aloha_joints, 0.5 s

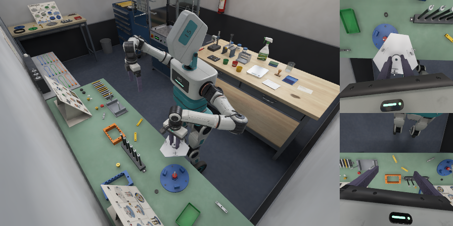R joints 126 24 -91 83 -58 107 -117, 428 -107 1235, 0 0 -100, 0 100 0, 128. L joints 122 67 -108 108 -75 98 -121, 409 342 1077, 0 0 -100, 31 -95 0, 31. Torso joints 399. Base. Camera 746 828 1935, -37 -60 -71, -85 53 0
[2.126, 1.172, -1.878, 1.891, -1.308, 1.702, -2.120, 0.24, 2.204, 0.426, -1.590, 1.447, -1.012, 1.869, -2.040, 1.00, 0.399, 0.000, 0.000, 0.000]

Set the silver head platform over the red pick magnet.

[2.132, 1.174, -1.875, 1.898, -1.305, 1.708, -2.114, 0.00, 2.208, 0.433, -1.587, 1.459, -1.010, 1.868, -2.034, 1.00, 0.399, 0.107, 0.010, 0.176]
